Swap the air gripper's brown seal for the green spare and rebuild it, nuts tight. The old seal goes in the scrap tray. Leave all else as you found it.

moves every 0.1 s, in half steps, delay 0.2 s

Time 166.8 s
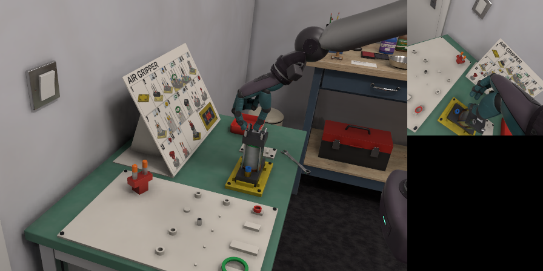C527 R537604461501600500406501535015t515532625i523561626m506562625r490540566l478539559e640515431

R513498508502592500500
R515496510502602502500
R517496510502614502500
R519498512504624502500
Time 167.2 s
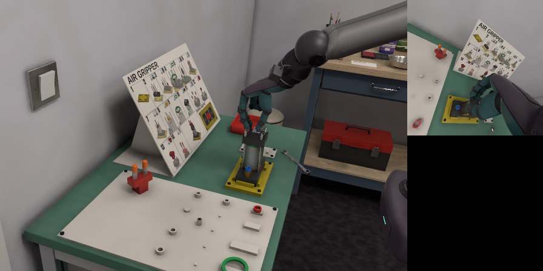C527 R539604462502600499432502573015t515532625i523561626m506562625r490540566l478539559e638515432

R519500512502630500500
R519502512502632498500
R519504512502634498500
R519506512500634498500
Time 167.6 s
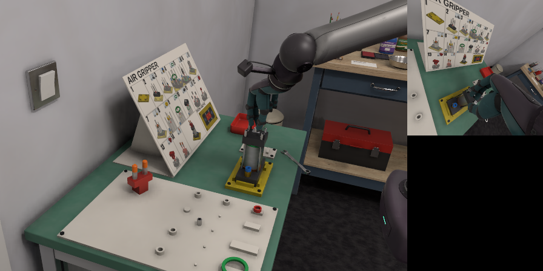C527 R541604464499600499491501600015t515532625i523561626m506562625r490540566l478539559e626516435

R517506510500634498500
R517506512500634498500
R515506512499632496500
R515508512498628498500
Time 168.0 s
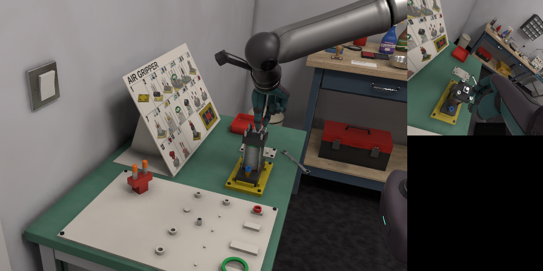C527 R544605466499600500560501580015t515532625i523561626m506562625r490540566l478539559e610521438

R513506512498620498500
R511506511498604498500
R509504509498582498500
R507502507498556500500
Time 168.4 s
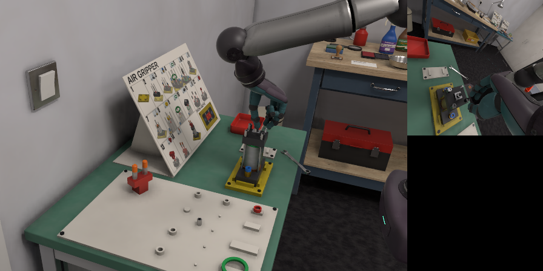C527 R546606468500600501597500523015t515532625i523561626m506562625r490540566l478539559e600526442

hold
hold
hold
R502500500500502500500
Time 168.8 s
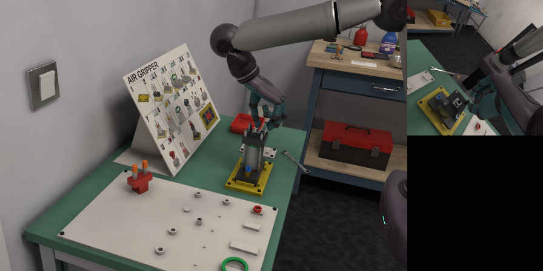C527 R546606469500600500600500493015t515532625i523561626m506562625r490540566l478539559e598528444

hold
hold
hold
R500514500
R500530500498500502500
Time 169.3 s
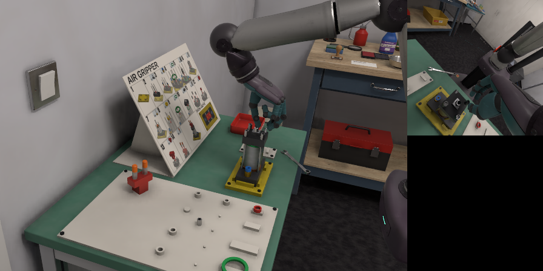C527 R546607469500600500600500492015t515532625i523561626m506562625r490540566l478539559e598528444

R500538500
R502536502
hold
R504512501
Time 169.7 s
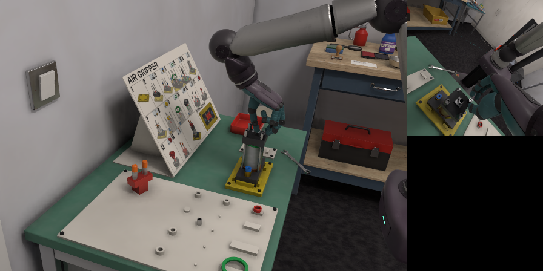C527 R546612469500600500600500492015t515532625i523561626m506562625r490540566l478539559e596529444

R502504500
hold
hold
hold
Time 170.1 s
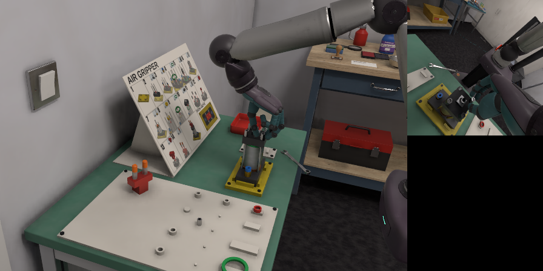C527 R546613469500600499600500492015t515532625i523561626m506562625r490540566l478539559e596529444

Rt500506500i500495500m500495500
hold
Ri500494500m500495500
Rt500505500i500497500m500494500
Ri500499500m500495500
Rt500501499i500498499m500499499
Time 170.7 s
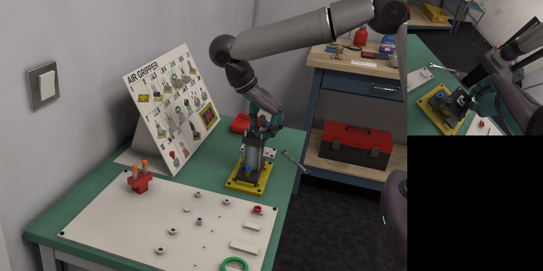C527 R546613469500600499600500492005t515537625i524557626m506557626r490540566l478539559e596529444

Rt500505498i499495498m500499498
Rt501509497i499493498m500497498r500500497l501500497
R502498500500474500500
R502498500502430500500r500500497
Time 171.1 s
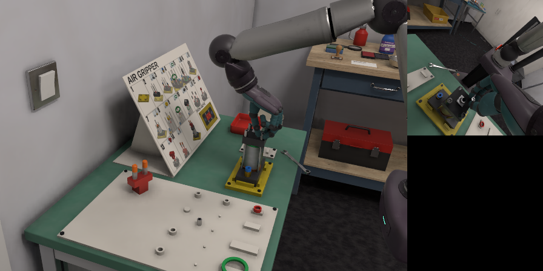C527 R546613469500600499600500492003t515538624i524556626m506555625r490540566l478539559e596529444

R504498499502388500500t501508497m500496498r500500497l501500498
R504498499502364500500r500500497l501500498
R504498501502354500500t500509497l500500498
R502498500502350500500t501511496r500500497l500500498
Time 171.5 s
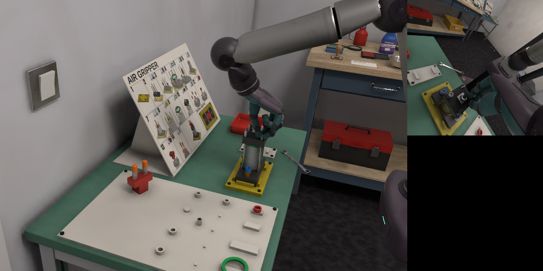C527 R546613469499600500595501530000t515539624i524555626m506554625r490540562l479539556e601526440

R502498500502350498500t501512496i498494498m500496498l500500498
R502498500502350498500r500501497l500501498
R504498502502354498500l500501498
R504498501502362500500t500512496m500498499
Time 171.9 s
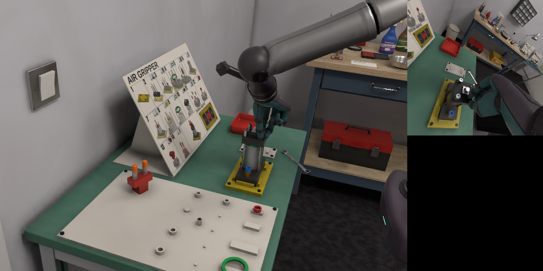C527 R546613469500600500544501590000t516539624i524554626m506554625r490540559l479539553e617519436

R502500500500376500500t496512496m500499499r499501499l500501499
R500500498500392500500
R499500496500410502500
R499500496502424502500t503508497r500501499l500501499
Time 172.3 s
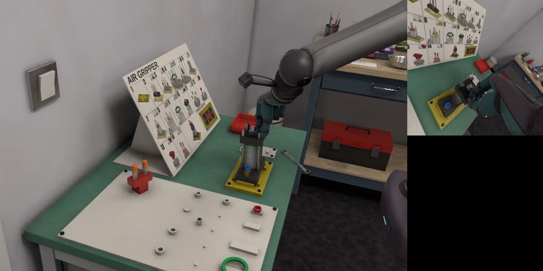C527 R547613470501600500472501596000t514542624i523558627m506551623r490541557l478541551e634515433

R499500496500432502500
R499500496500438502500r500501499
R496500498498440502500r500501499
R498500498498444502500
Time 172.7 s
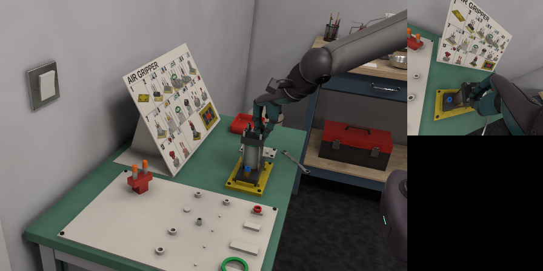C527 R547613469501600500434500576000t513542623i524556626m506551623r490542556l478542551e641515431

R496500498500444502500
R496500498500444502500t501509497m500502502
R496502498500444500500i498489496m500504502
R496502498498442500500i498489496
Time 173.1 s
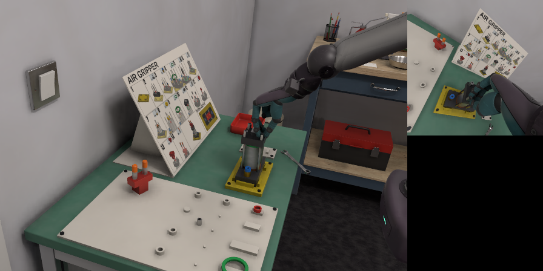C527 R547613469500600501414500552000t516542623i524558627m506547621r490543556l478542550e643515430

R496502498498442500500i498490496
R495502495496442499500i498489496m501507504
R495500495496440501500
R495500493496438501500m501508504
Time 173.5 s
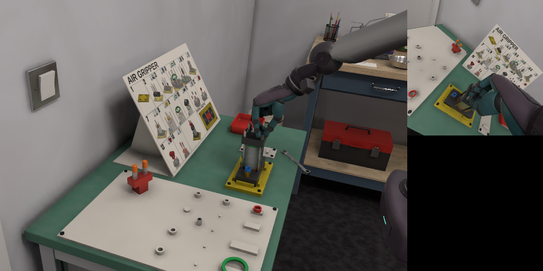C527 R548613470500600502403500524000t516543623i524560627m505545621r490543556l478542550e641515431

R495502493496434499500i498488496
R497500494496428499500i497487495m500504502
R499500494496418499500t501507497i498489496m500501500
R499500492496402499500m500502501
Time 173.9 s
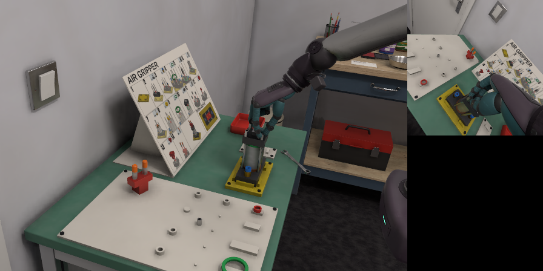C527 R547613470500600502400501490000t515543623i525559627m506548622r490543556l478542550e636515434

R499500492496386499500e428518573
R499498492496370499500t503509497
R499498494494358499500
R501500496494352497500
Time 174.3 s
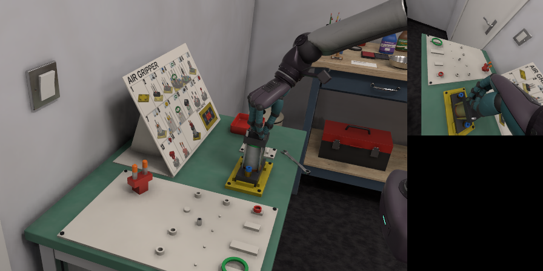C527 R547613470500600503420502440000t514541623i525557626m505547621r490543556l478542550e626517444

R500498500494374497500t501507498i498493498m500503502r500500501l500500501
R502498500496418499500t499502499i498497499m500506502r500498503l501498502
Rt497495500i499501499m501510502r500498506l501497505
Rt500493500i499503499m501510502r500498509l501498508
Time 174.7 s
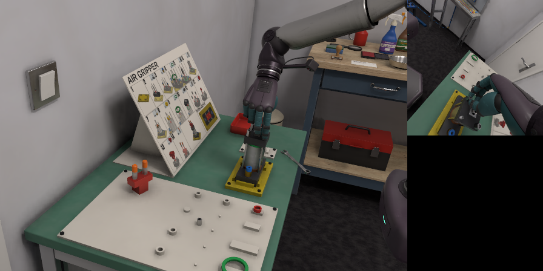C527 R546613469500600501481501402000t517540624i525559627m506551623r490543556l478542551e614523455

Rt500493500i500504499
Rt500494500l500500504
Rt500498500i500501500r500500502
hold
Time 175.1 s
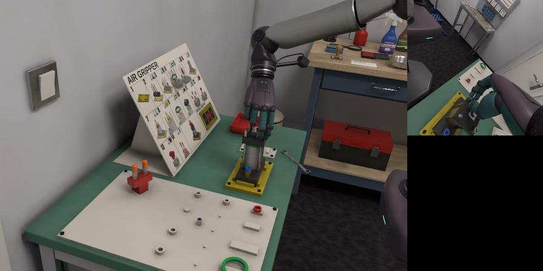C527 R546613469500600500492500400013t515533624i524561625m507561626r490540565l479539559e613524456

Rt499499501
hold
R502500500
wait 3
R502490500500518498500
R502480500500540498500t498499500
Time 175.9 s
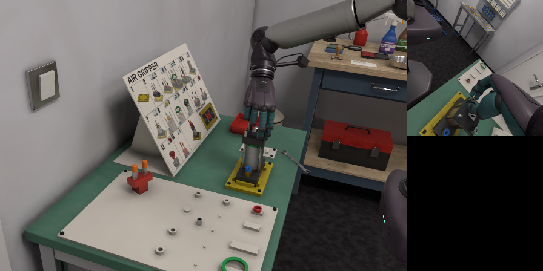C527 R546613469500600500492500400014t516532625i524561625m507561626r490540566l479539559e613524456

R504474499500576500500
R504474499500606500500t500501500
R504480499500628500500t501501500
R504488501500638500500
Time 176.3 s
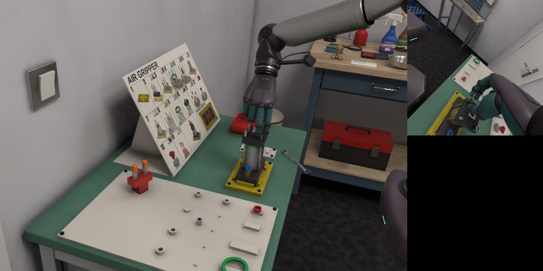C527 R546610469501600500460501408015t514532625i524561625m507561626r490540566l479539559e619520451

R504494501500640502500
R504496501502636502500
R504498499502622502500
R504498499502606502500
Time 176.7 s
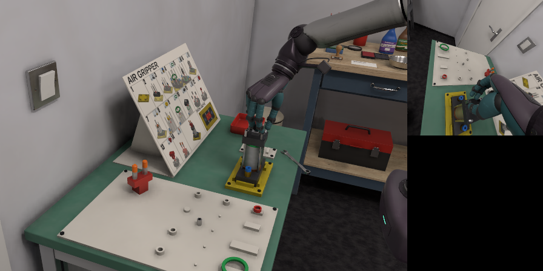C527 R546609469502600500408502461014t515532625i524561625m507561626r490540566l479539559e633516438

R502498498502594502500
R500498498502582502500
R498496498502574502500
R498496498502568502500
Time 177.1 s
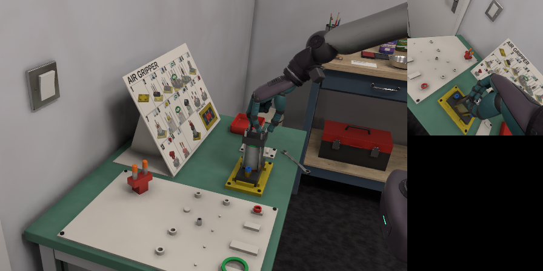C527 R547609469502600500401502516014t515532625i524561625m507561626r490540566l479539559e642515430

R498496500502566502500
R498498500502566502500
R498498500502568502500
R500498502502570502500
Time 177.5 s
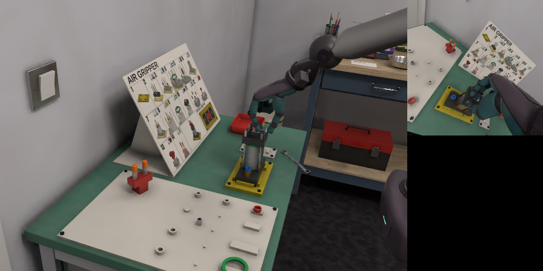C527 R547609469502600499413502550014t515532625i524561625m507561626r490540566l479539559e644515429

R500496502502576502500
R499496504502590502500
R498496504502606502500
R498496504504624501500
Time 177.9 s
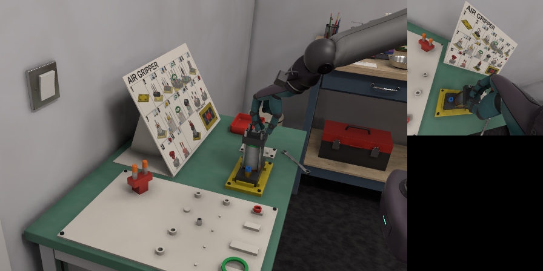C527 R547609468501600499440502580014t515532625i524561625m507561626r490540566l479539559e641515431

R498498502504634501500
R500498502504640501500
R500502500502644498500
R502508500500646498500
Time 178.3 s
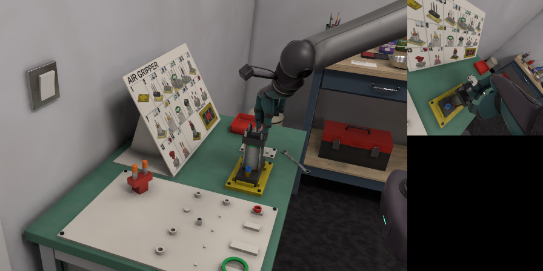C527 R546608469500600499506501600014t515532625i524561625m507561626r490540566l479539559e626516437

R502518498500642498500
R504524499500626498500
R504526499500604498500
R504520499498568498500
